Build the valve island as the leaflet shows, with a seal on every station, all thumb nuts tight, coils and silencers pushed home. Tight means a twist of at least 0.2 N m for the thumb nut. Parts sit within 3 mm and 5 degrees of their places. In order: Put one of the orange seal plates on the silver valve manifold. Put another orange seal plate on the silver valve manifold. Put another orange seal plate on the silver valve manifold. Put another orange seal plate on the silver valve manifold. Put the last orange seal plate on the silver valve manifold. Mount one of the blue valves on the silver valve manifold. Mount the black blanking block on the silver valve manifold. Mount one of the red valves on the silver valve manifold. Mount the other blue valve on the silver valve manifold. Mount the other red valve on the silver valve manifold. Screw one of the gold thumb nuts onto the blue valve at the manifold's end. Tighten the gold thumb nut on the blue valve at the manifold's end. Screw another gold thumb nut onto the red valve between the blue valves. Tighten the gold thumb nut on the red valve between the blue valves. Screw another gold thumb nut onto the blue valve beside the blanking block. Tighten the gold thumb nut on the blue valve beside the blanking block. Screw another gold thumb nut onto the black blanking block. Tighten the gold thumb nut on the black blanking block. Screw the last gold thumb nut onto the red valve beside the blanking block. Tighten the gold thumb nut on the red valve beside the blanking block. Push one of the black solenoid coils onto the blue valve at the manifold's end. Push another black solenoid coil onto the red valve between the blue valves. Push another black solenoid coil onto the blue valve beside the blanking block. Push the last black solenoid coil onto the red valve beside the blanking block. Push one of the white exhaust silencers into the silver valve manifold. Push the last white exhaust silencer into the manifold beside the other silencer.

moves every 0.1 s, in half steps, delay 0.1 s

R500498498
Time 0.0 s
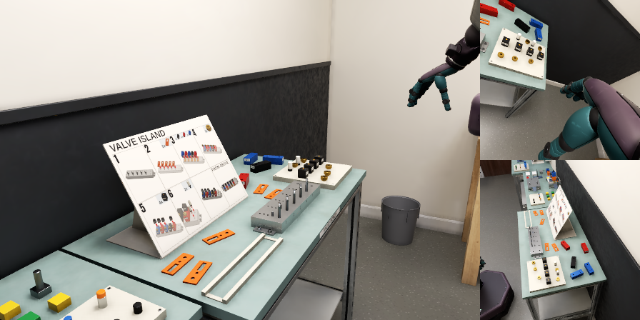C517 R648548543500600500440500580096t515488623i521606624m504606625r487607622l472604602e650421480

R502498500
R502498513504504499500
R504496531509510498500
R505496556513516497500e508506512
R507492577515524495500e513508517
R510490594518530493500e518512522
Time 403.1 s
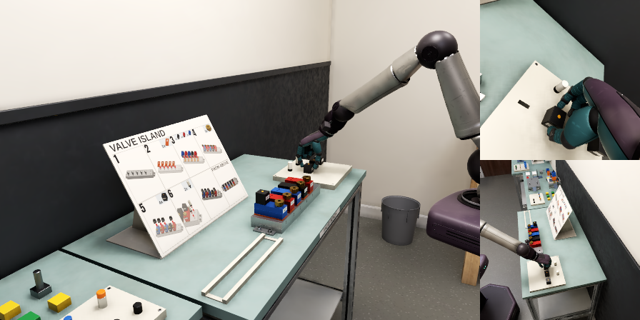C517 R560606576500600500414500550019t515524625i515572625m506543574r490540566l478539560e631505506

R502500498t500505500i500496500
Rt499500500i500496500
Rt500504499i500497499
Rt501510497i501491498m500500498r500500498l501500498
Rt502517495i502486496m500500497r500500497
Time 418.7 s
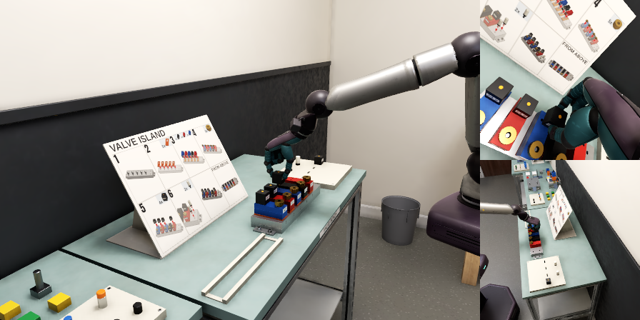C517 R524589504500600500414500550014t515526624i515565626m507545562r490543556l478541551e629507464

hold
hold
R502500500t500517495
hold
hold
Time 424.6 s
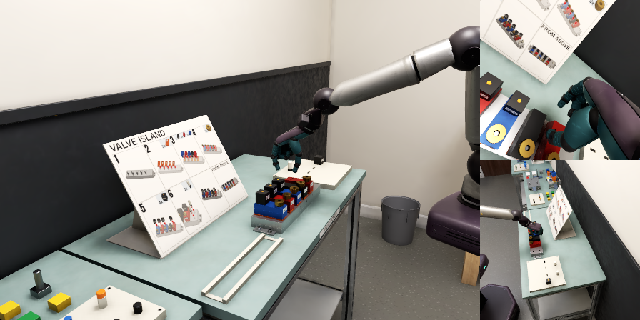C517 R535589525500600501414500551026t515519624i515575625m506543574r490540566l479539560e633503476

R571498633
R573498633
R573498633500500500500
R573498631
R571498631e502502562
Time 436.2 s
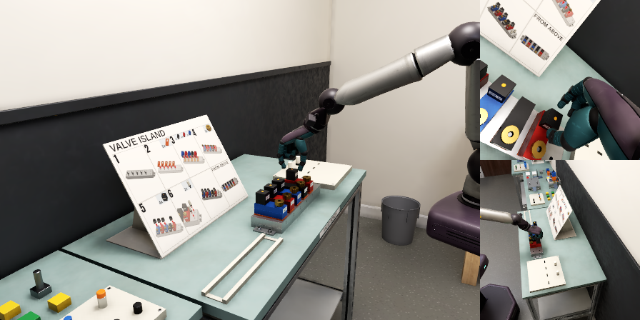C517 R537590526500600501413499549024t515520624i515574625m506543574r490540565l479539559e634501477

R505494527t500504500i500496500
R508496559t500505499i500495499e487504522
R513498588t500500501i500499500
R515500615t500504499i501494499m500500499r500500499
R518500630t500498501i500502501m500501500r500501500
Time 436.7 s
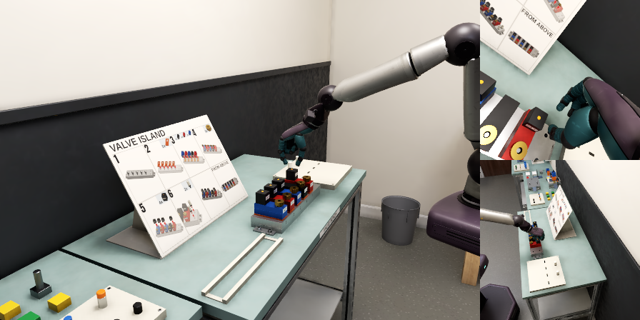C517 R539589538500600501413500549015t515525624i515568625m506543574r490540566l479539559e633502483

R519498639500502500500t500499500r500500501
R518500640m500500501r500500501
R518508640
R519520639
R519536628
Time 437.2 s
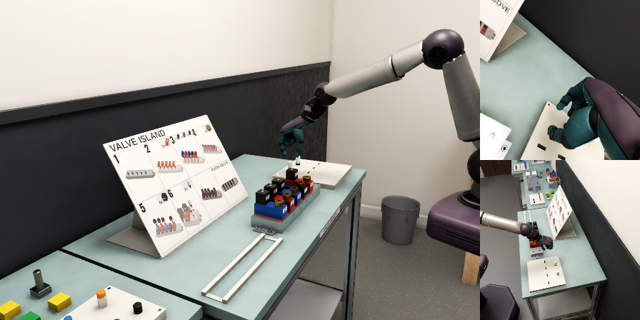C517 R542590566501600500413500550017t515525624i515570626m506543574r490540566l479539559e627506498

R516546611500502502500
R512542580
R510532549
R505516524
hold
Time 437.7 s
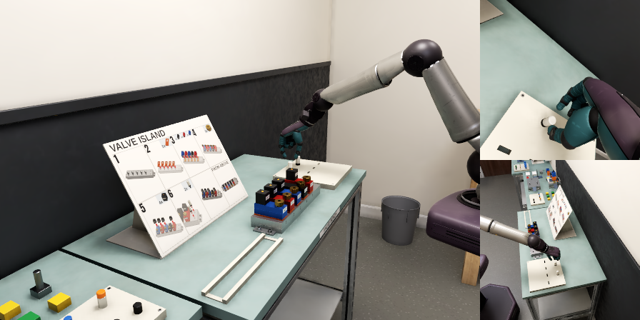C517 R544597581500600500414500551017t515525624i515570626m506543574r490540566l479539559e623510508

hold
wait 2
R504502501
R502506502
R502518502e489508506
R502528502e486512507
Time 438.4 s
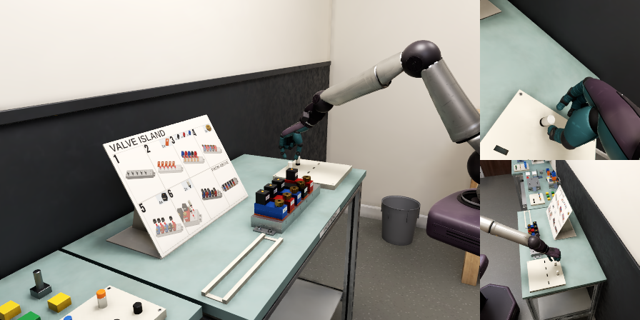C517 R544599582500600500414500551017t515525624i515570626m506543574r490540566l479539559e622511510

R504538501e488512510
R504540499500498500500t500505500i500493499e489512514
R502532498
R502520500t500505500i500494500
Rt500504500i500496500
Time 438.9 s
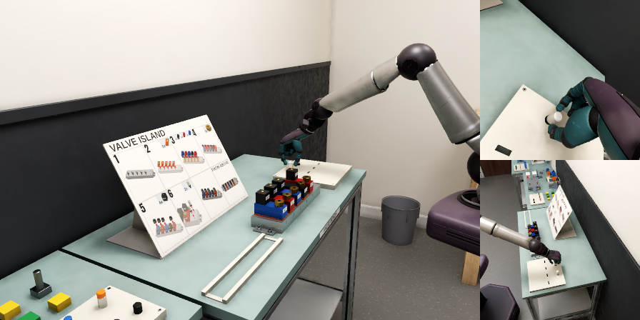C517 R544605582500600500413500550010t515529624i515564625m506543574r490540566l479539559e620513512

Rt500503500i500496500
R502500498t500503500i501495500
Rt500501500i500499500
Rt500505498i501495498m500500499r500500499
Rt501511497i502489496m500500497r500500497l500500498
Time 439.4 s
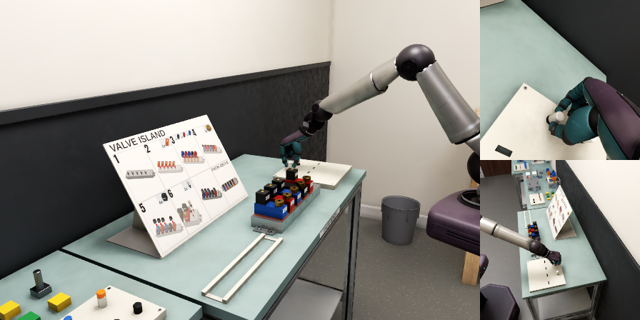C517 R544606582500600500413500550006t515531625i516561626m506543574r490540566l479539559e620513512

Rt501515495i502485494
Ri502486495m500500497r500500497l501500497
Ri502486495m500500497r500500497
Rm500500497r500500497l501501498
R504496501m500500497r500500497l500500498
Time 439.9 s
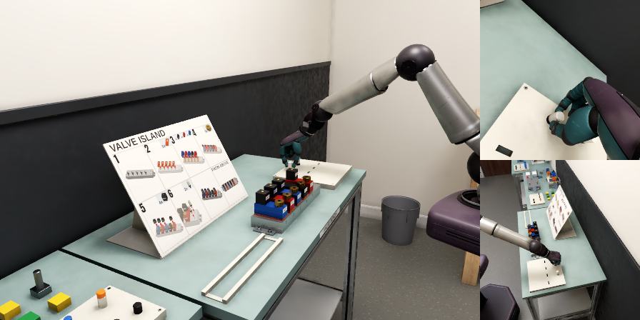C517 R544606582500600500413500550004t515533624i516559625m506544571r490540563l479539556e620513512

R504490501m500500497r500500497l500500498
R502476500
R502456498m500500497r500501497l500501498
R502444492
R504442482t502514496m500500497l500501498
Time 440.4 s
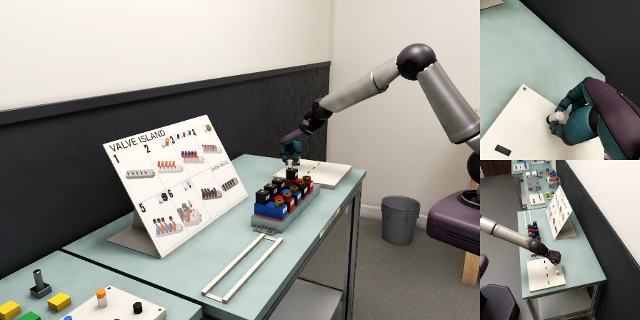C517 R544604582500600500413500550004t515533624i516559625m507544566r490540559l479540553e621512511

R504454460
R505470427m500501498r500501499l500501499
R505484397
R505492373
R506496360r499501499
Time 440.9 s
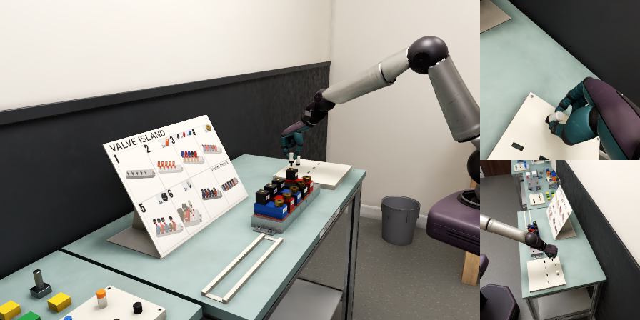C517 R544596570500600500413500550004t515533624i516559625m507545563r490542557l478542551e626506500

R507498356
R505498364
R506498381
R504498409e519492445
R504500442
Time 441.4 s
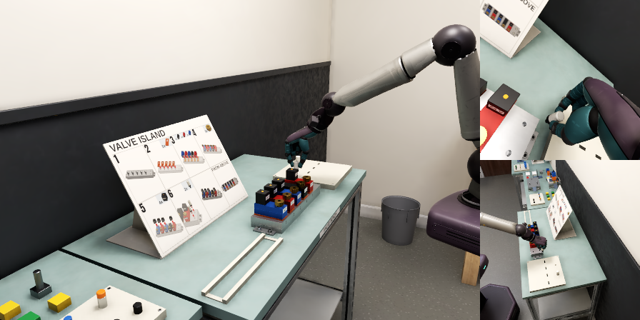C517 R544595546500600500413499550004t516533624i516559625m507545563r490542556l478542551e632502488

R502502468
R503506486
R503508495
R502510498
hold
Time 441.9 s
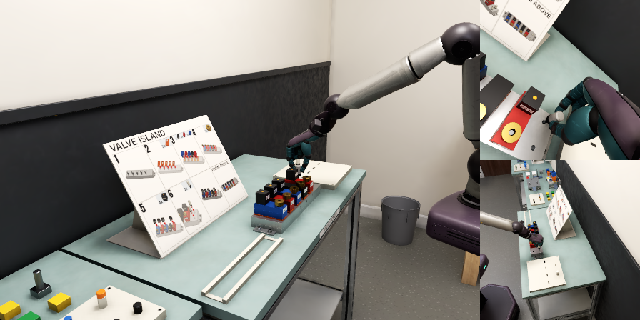C517 R544596538500600500413500550004t516533624i516559625m507545563r490542556l478542551e634501483

hold
hold
hold
R504500501
R504502501498500500500
R504504501
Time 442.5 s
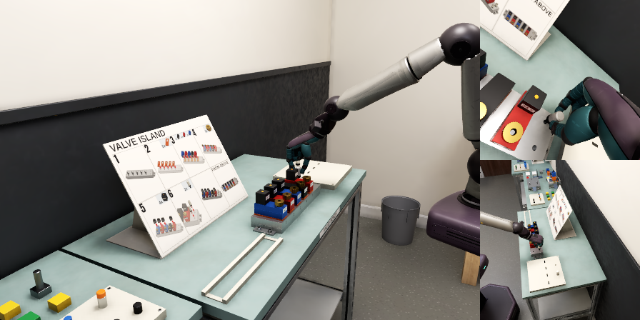C517 R544597538500600500413500550004t516533624i516559625m507545563r490542556l478542551e633502484

R504506501496500499500
hold
hold
R502502500
R502506500
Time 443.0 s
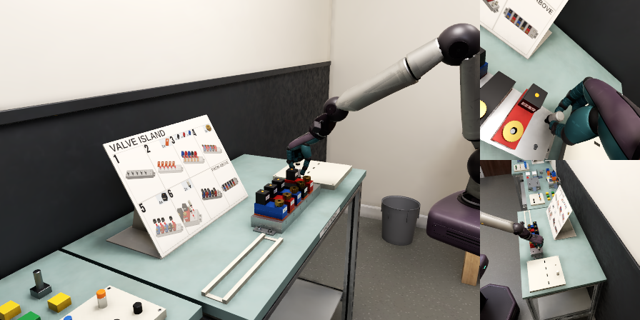C517 R545598538501600498413501550004t516533624i516559625m507545563r490542556l478542551e633502485

R502510500
R504514501
R504514499
R502514498
R502514498
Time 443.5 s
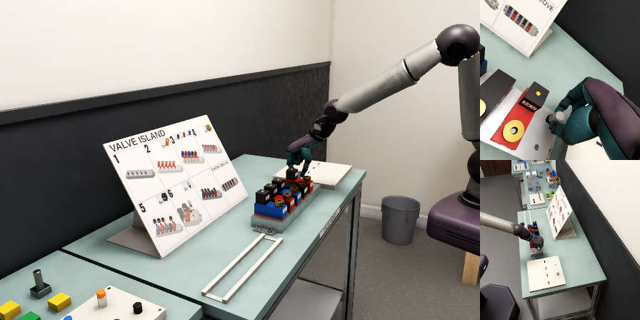C517 R544600538500600498413501550004t516533624i516559625m507545563r490542556l478542551e632502485

hold
R502496500
hold
hold
hold
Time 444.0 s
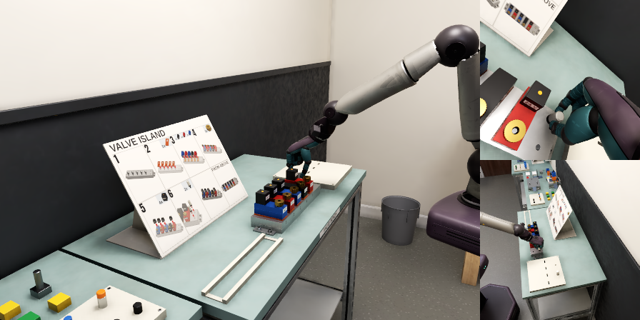C517 R544601538501600498413502550004t516533624i516560625m507545563r490542556l478542551e631502485

hold
hold
R504498499t502518494i503483494r500501500
R504502499t503527488i505474488
R504508499t503528488i505472487
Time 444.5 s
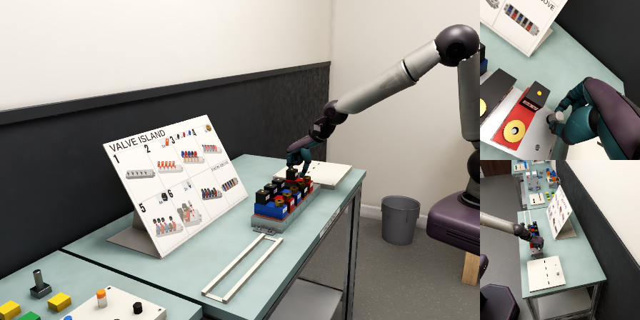C517 R544601538500600498413501550004t516533624i516560625m507545563r490543556l478542551e631502485

R504516499t504529487i506471486
R504522499
R505526497
R505526497
R505528497
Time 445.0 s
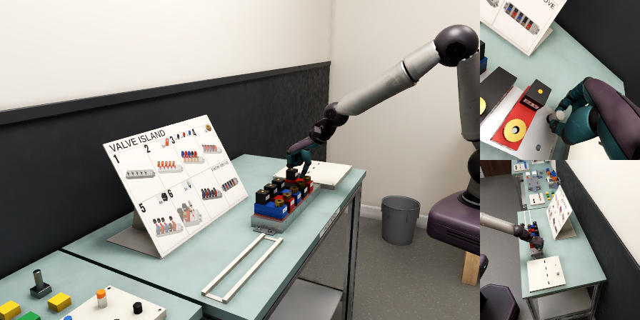C517 R544602539499600499413500550003t516535623i516560625m507545563r490543556l478542551e631502486

hold
hold
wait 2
R505512497
R505506497
R504500499
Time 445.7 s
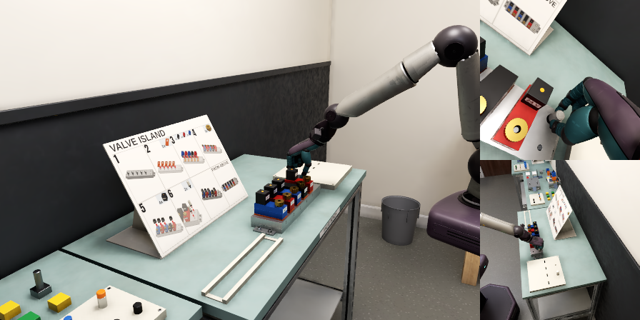C517 R544603538499600499413500550003t516534623i516559625m507545563r490543556l478542551e630503486

R502494498t502521492i504477491
R502494498t500507498i501492498
R502494498t500499500i499501500
Rt500497500i498503500
Rt500496499i499505499
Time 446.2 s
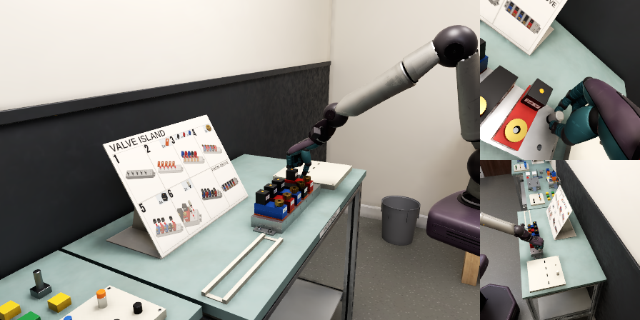C517 R544603538500600498413501550006t516532624i516561626m507545563r490543556l478542551e631503486

Rt500494500i499506499m500499505r500498503l501498502
Ri499505500m500499504r500497504l500499503
Rm500499508r500498506l501498506
Rm500500504
Rm499501504l500500503
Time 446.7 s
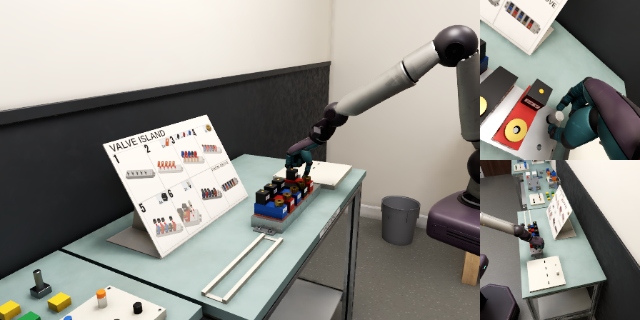C517 R544602538500600498413501550015t515526624i515568625m507543569r490540561l479540556e631503486

Rt500500501m499500502r500500502l500500502
R502492498m500500502r500500502l500500502
R502484498m500500502r500500502
R502470498m500500502r500500502
R504462501m500500502
R504466503
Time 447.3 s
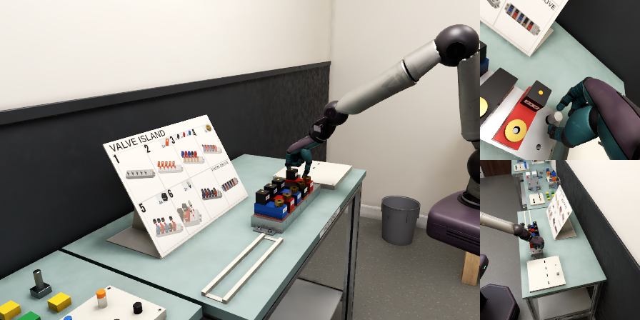C517 R544601538501600498413501550015t515526625i515568625m506544573r490540565l478539559e632502485

R503478505t500498500i500501500
R505490517
R509494538
R514498572
R518498604
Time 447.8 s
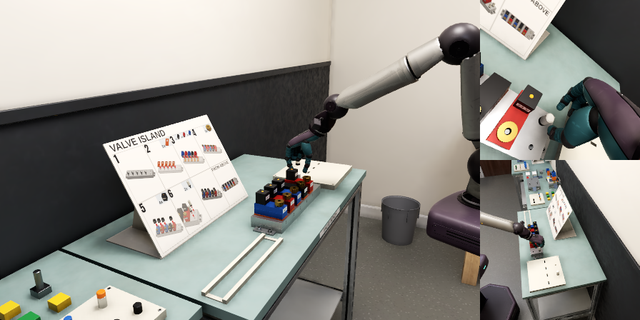C517 R545597541501600498413501550017t515524625i515569625m506543574r490540566l478539559e633501486

R523500627
R525498640502500502500
R525498646
R525498648e474526578
R525498648
